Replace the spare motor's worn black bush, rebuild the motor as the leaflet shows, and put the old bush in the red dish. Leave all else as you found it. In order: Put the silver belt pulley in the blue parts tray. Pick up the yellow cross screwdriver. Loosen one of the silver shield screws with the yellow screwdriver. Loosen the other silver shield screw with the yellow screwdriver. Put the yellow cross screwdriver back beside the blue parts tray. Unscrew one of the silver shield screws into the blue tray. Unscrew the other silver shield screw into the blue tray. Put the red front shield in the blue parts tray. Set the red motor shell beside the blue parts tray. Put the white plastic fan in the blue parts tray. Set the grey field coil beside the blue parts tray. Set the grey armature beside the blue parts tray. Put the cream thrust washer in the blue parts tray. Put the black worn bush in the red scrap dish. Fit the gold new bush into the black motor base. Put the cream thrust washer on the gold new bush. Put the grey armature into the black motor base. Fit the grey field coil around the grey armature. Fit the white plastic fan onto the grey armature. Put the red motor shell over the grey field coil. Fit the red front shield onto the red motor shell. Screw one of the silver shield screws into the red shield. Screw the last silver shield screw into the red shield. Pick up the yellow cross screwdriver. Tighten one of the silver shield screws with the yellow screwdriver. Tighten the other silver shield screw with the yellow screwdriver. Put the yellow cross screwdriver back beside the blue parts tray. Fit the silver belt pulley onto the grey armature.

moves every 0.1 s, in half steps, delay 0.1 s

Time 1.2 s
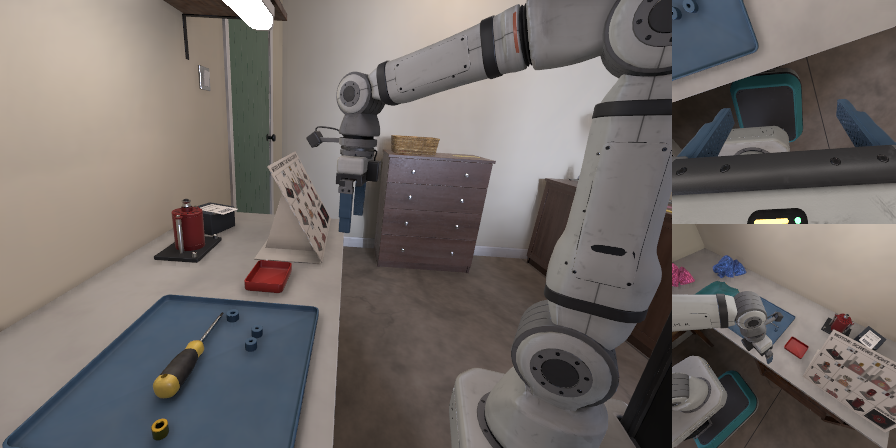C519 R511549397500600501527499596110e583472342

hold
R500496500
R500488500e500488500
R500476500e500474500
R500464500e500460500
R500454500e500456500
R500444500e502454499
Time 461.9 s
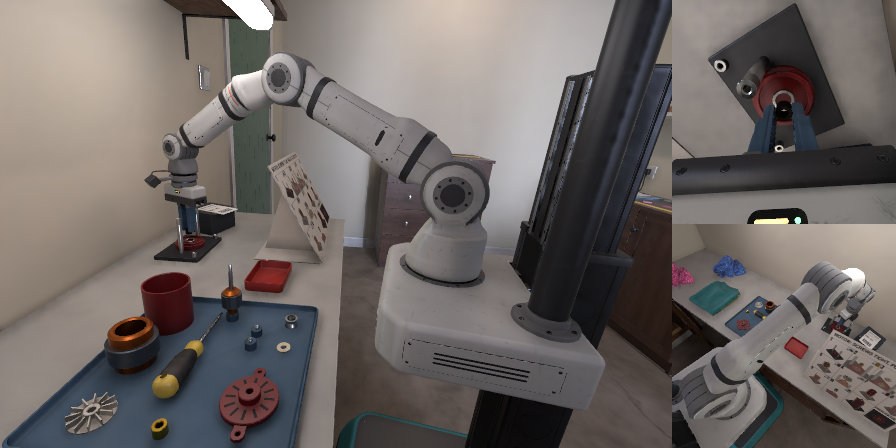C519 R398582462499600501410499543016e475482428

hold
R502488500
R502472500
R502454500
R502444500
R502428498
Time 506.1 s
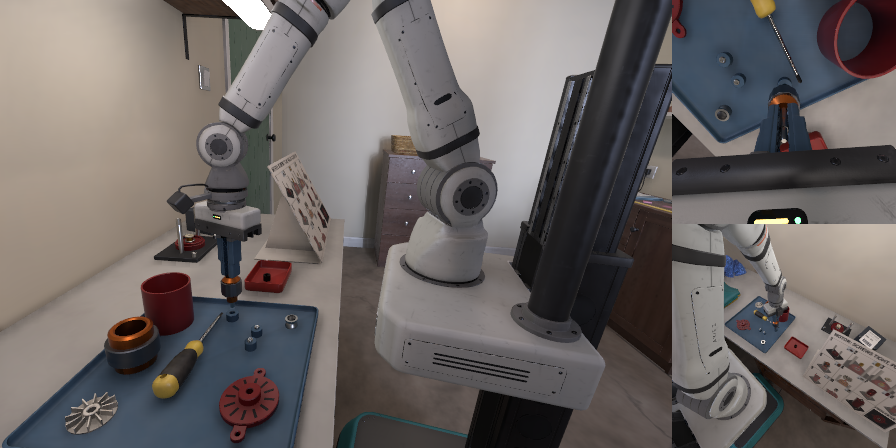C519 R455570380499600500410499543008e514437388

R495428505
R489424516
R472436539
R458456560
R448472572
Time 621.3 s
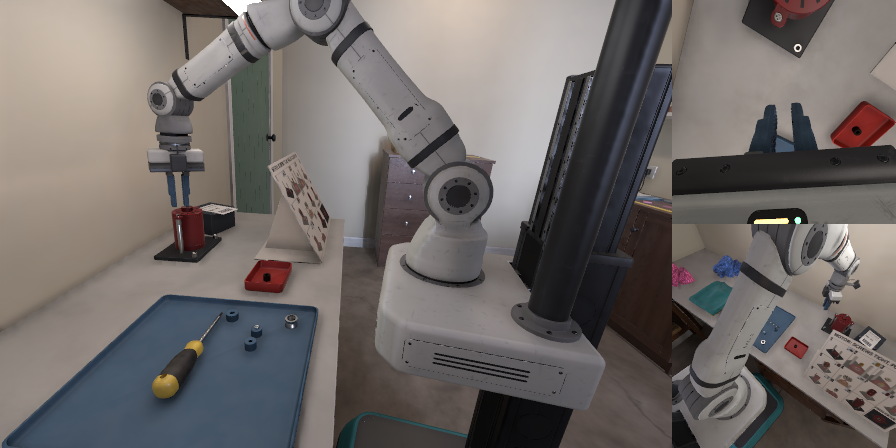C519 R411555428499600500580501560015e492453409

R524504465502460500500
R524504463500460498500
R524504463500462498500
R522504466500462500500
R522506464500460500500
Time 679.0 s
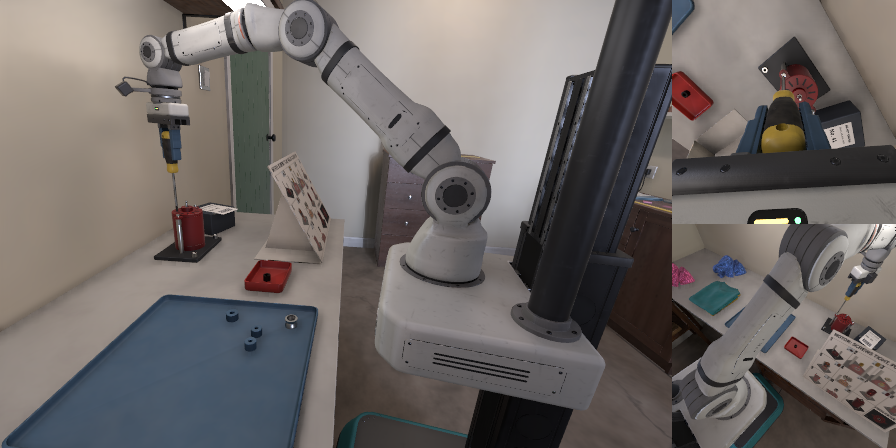C519 R398530450499600500418499558031e485462419

hold
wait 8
R502498502
R502496502
hold
hold
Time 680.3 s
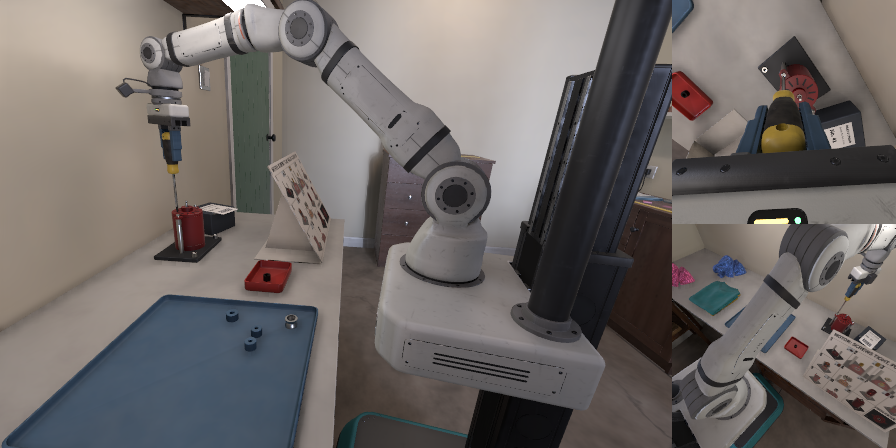C519 R398530450499600500418499558031e485462419

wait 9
R500500500
R500502500
R500504500
hold
R502502500
R502504500
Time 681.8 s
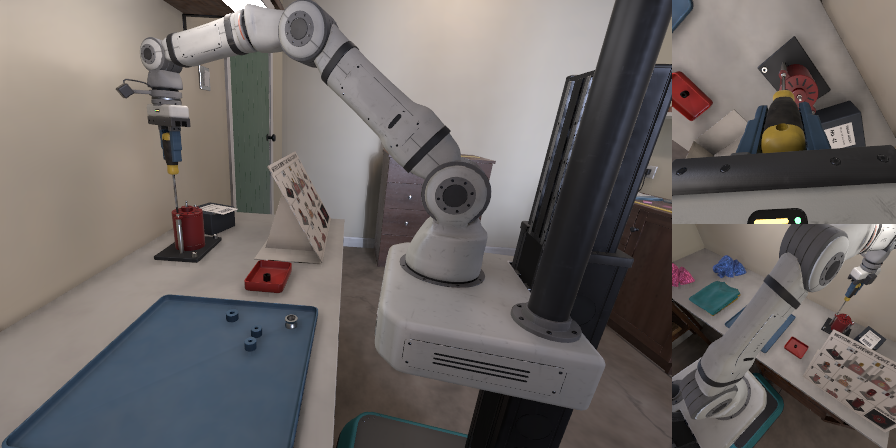C519 R398531450499600500418499558031e485462419

R500504500
R500504500
hold
R502502500
R500502500
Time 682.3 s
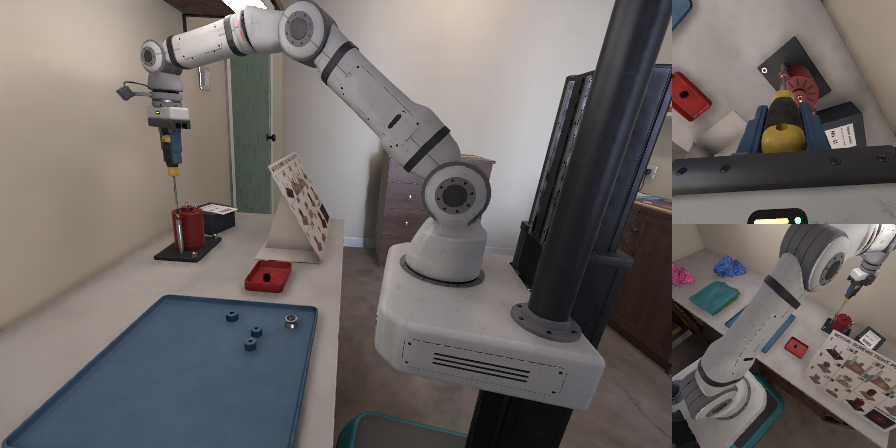C519 R398532450499600500418499558031e485462419

R500504500
R500504500
hold
R500504500
R500500500
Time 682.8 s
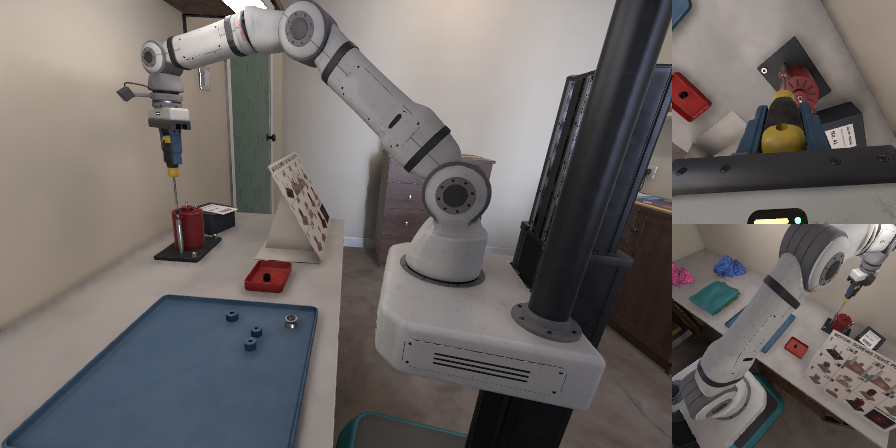C519 R398532450499600500418499558031e485463419

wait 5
R500502500
hold
hold
R500504500
hold
hold
R500504502
hold
hold
R500504500
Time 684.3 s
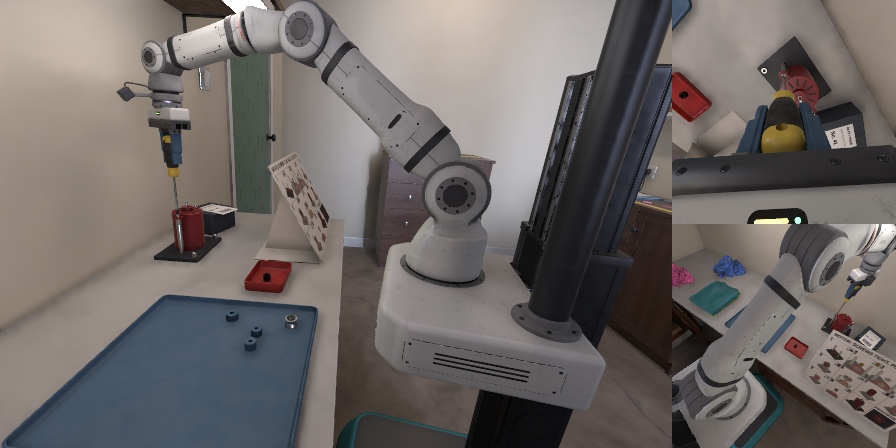C519 R398532450499600500418499558031e485463419

hold
hold
R500502498
hold
R500504498
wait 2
R500504500
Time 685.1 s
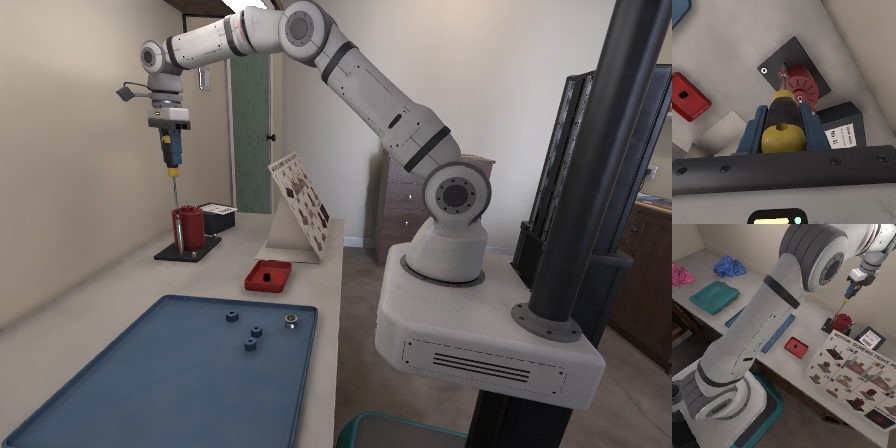C519 R398532450499600500418499558031e485463419

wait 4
R502502500
R502504500
hold
R500504500
hold
R498504500
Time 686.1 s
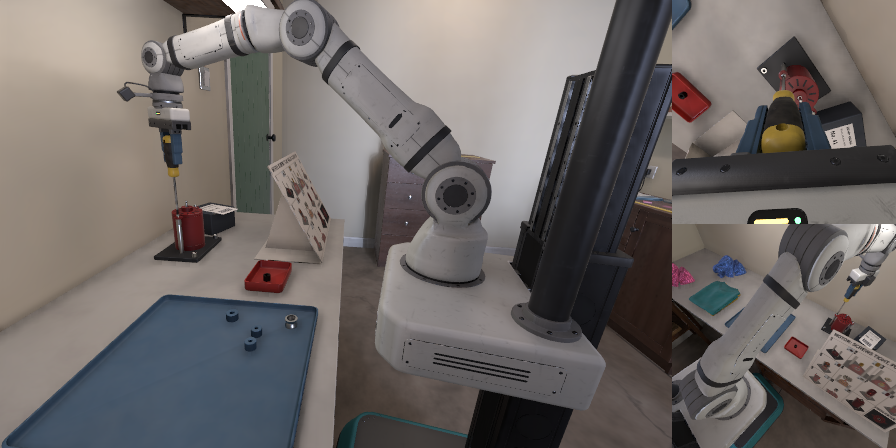C519 R398532450499600500418499558031e485462419

hold
hold
R498502500
hold
R500504500
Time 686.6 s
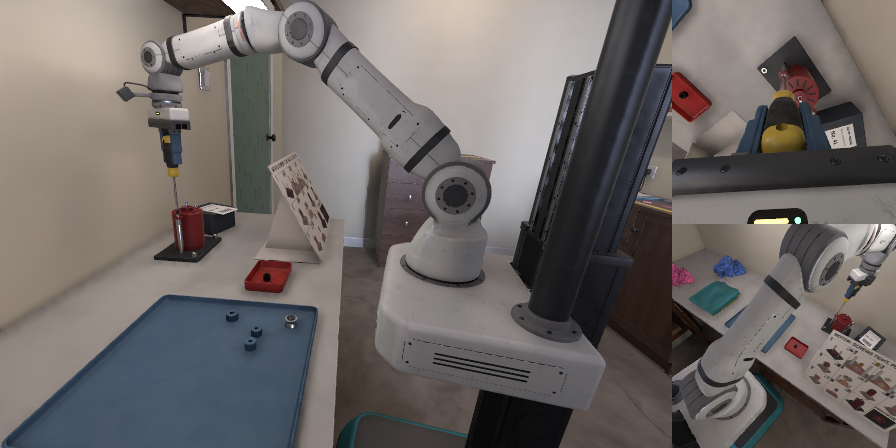C519 R398532450500600500418500558031e484463419

hold
hold
R500502500
hold
R500504500
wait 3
R500498500
hold
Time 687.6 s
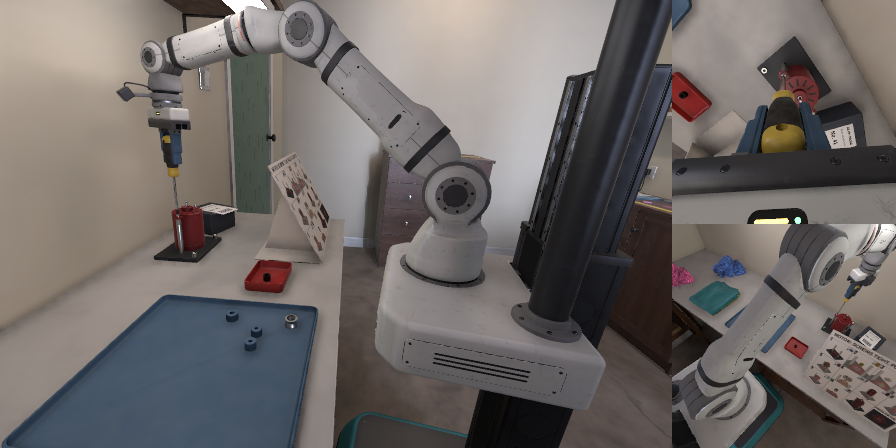C519 R398532450499600500418499558031e485463419

R500494498502500500500
hold
R500494498
hold
hold
hold
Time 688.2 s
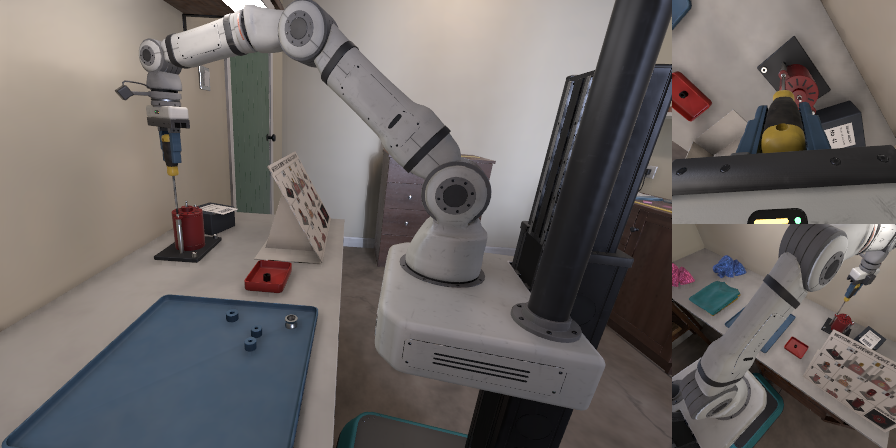C519 R398532450499600501418499558031e485462419

hold
hold
hold
hold
hold
hold
hold
hold
R500498500
hold
hold
hold
hold
hold
hold
hold
hold
R500498498
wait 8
R502500500
R502502500
R502504500
R500506500
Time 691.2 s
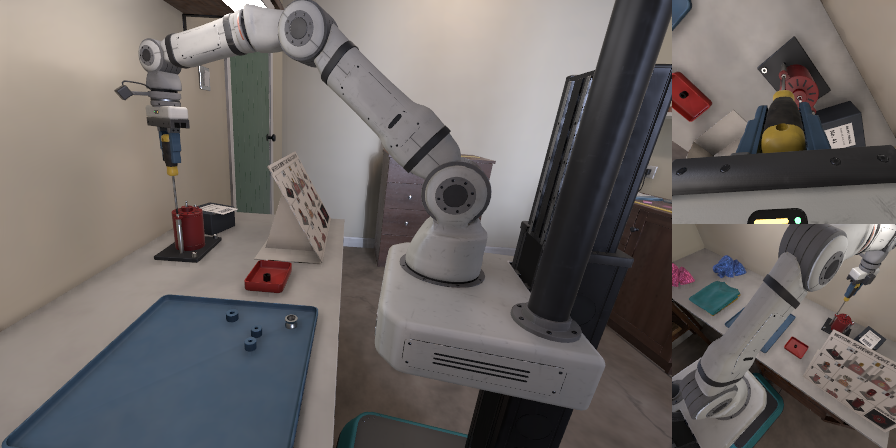C519 R398532450499600501418499558031e485462418

R500506500
R500506500
hold
hold
R500500500500500500500
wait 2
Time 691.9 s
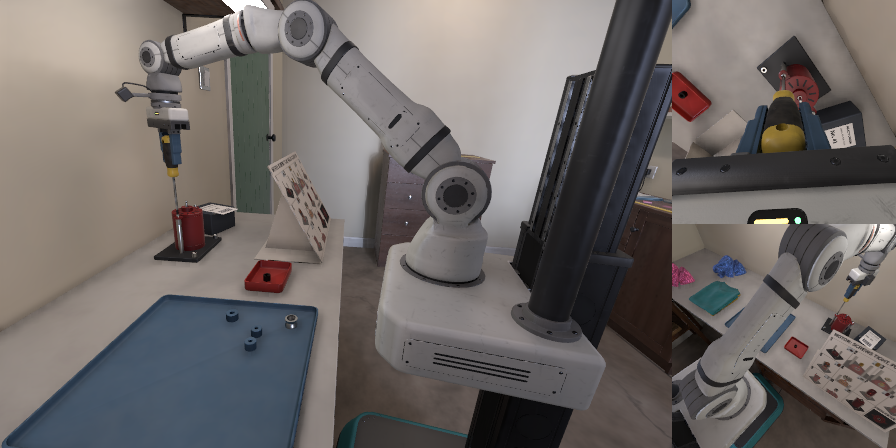C519 R398532450500600501418499558031e485463418

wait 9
R500502500
hold
R500504500500504500500
R500504500500510500500
R500504500500516500500
R500504500500518500500
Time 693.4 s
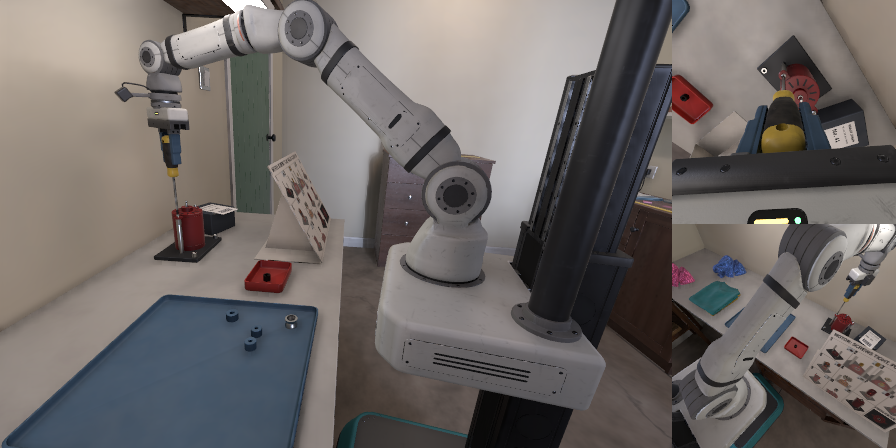C519 R398532450500600501422499563031e485462418

R500504500500518500500
R500504500500516500500
R500502500500516500500
R500502500500518500500
R500502500500518500500
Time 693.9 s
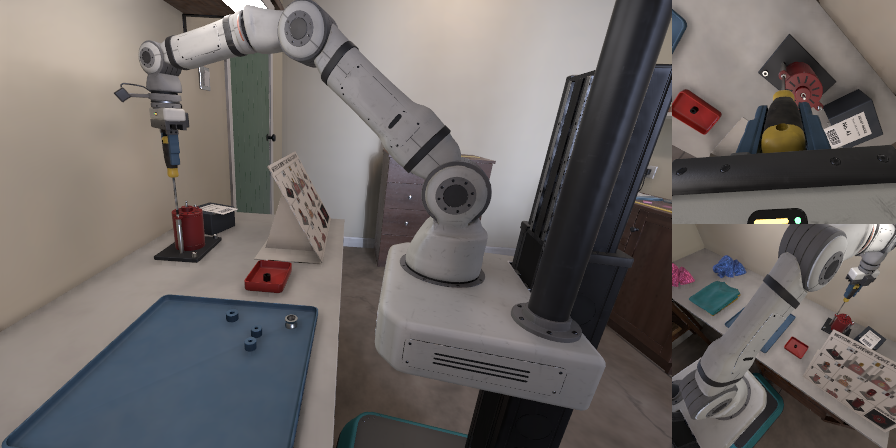C519 R398533450500600501432499574031e485463418

R500504500500518500500
R500504500500518500500
R500504500500518500500
R500500500500494500500
hold
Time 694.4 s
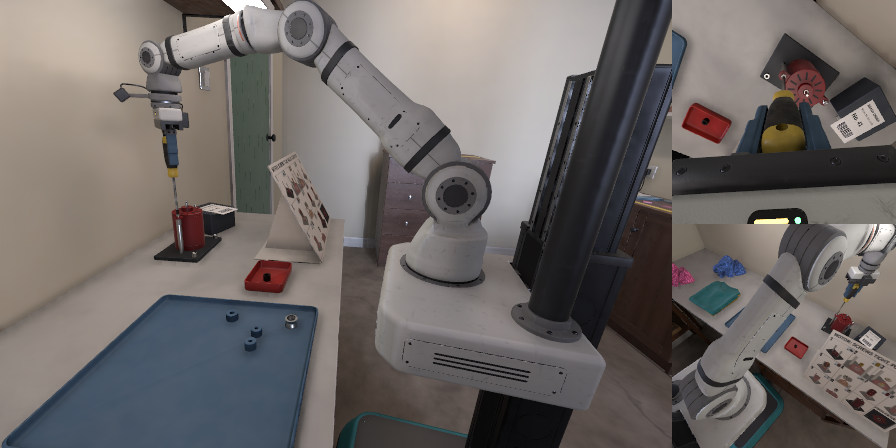C519 R398533449500600501440499580031e485463418

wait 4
R500502500
hold
R500504500
hold
hold
R500506500
hold
R500504500
hold
hold
hold
R500506500
hold
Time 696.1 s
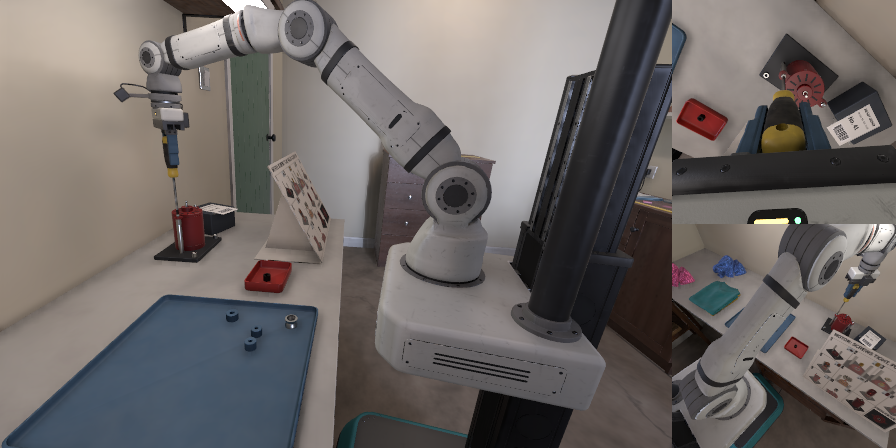C519 R398533449500600502437498578031e485462418

R500508500
hold
R500510500500508500500
R500510500500522500500
R500508500500534500500
R498508500500538498500
R498510500500538498500
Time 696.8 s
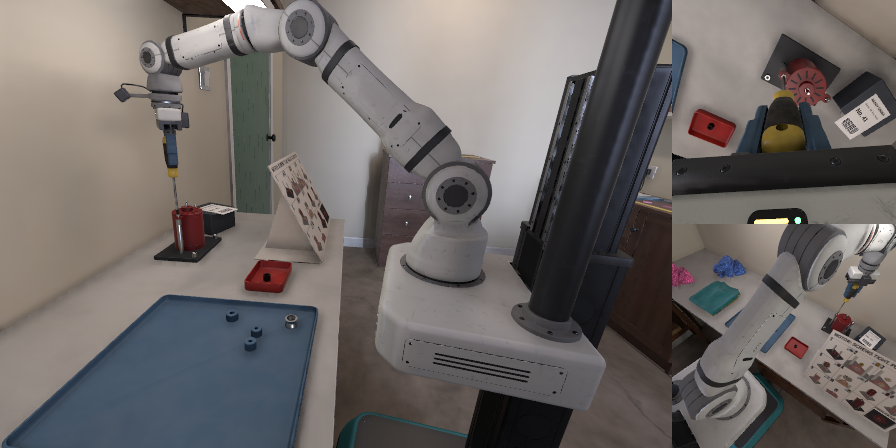C519 R398533449500600502454498589031e485463418

R500510500500538500500
R500508500500540500500
R500508502498540500500
R500510502498540500500
R500510500500540500500
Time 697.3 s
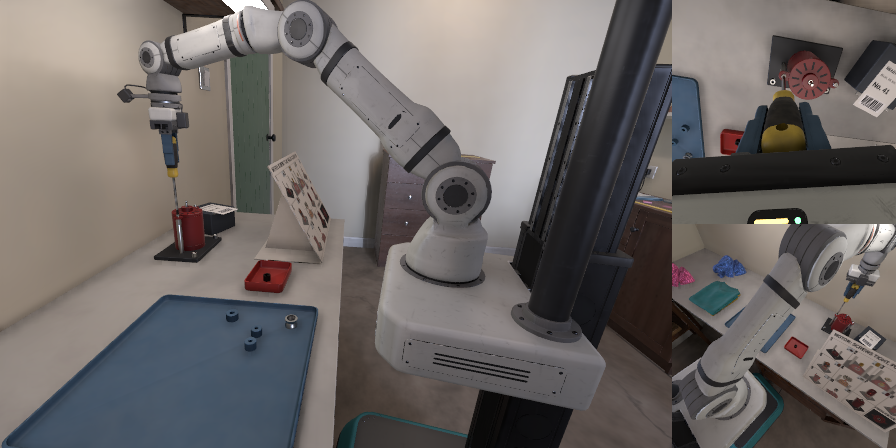C519 R398533449500600501486499599031e485463419

R500508500500540500500
R498508500500538498500
R500510500500538500500
R500510500500540500500
R500510500500540500500
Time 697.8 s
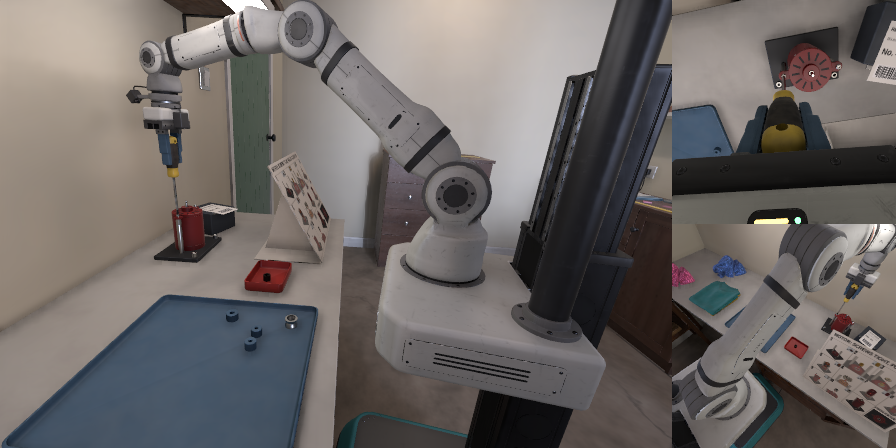C519 R398533449500600501520499598031e485463418

R496508501500538498500
R496510501500538498500
R500510500500540500500
R502508500500540502500
R500508500500540500500
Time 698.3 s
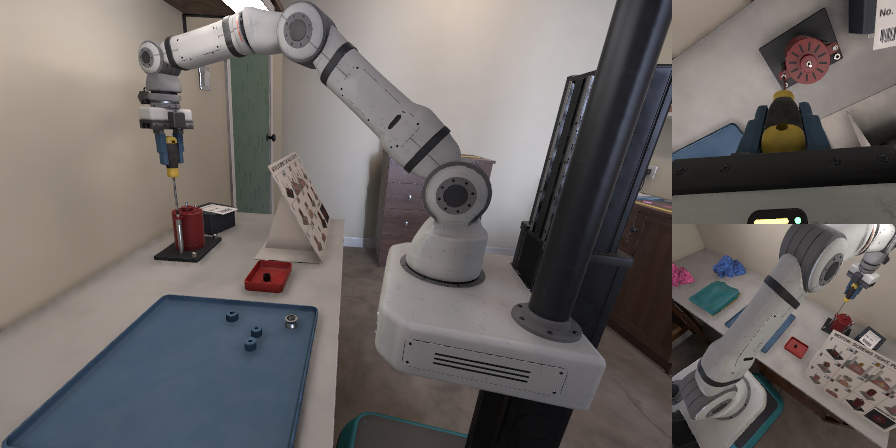C519 R398533448500600501551499586031e485463419

R500508498500540500500
R500510502498538500500
R500510502498538500500
R496508503498540498500
R496510501500540498500
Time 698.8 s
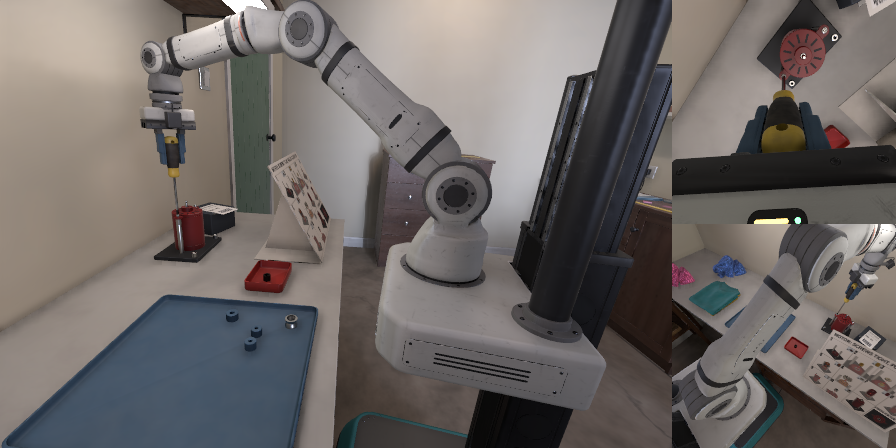C519 R398533448501600500577499564031e484463419

R500510500500540500500
R502508500500538502500
R500508500500538500500
R500508500500540500500
R500510500500540500500
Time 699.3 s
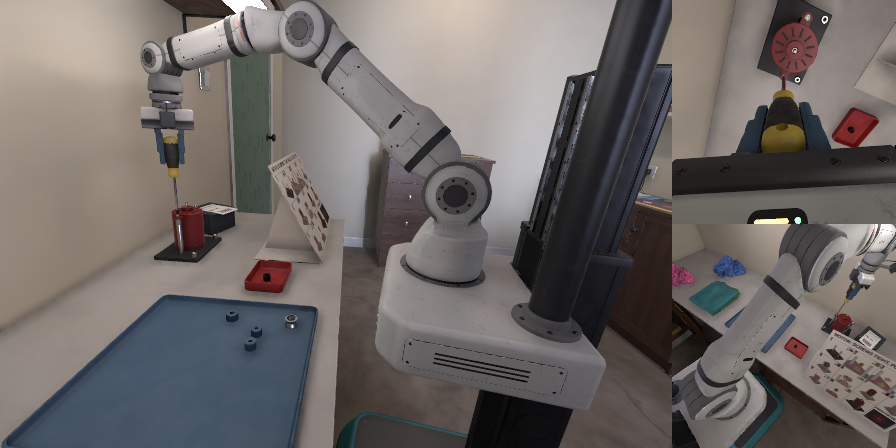C519 R398533448501600500594499535031e485463419

R500510500500540500500
R496508501500540498500
R496510501500540498500
R498510500500538500500
R502508500500538502500
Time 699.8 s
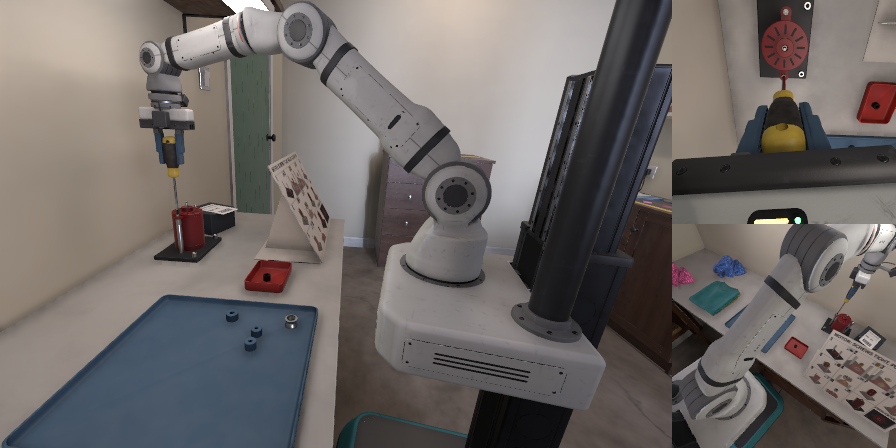C519 R398533448501600500600499502031e484463419

R498508500500540500500
R498508500500540500500
R498510500500538500500
R502510500500538502500
R498508500500540500500
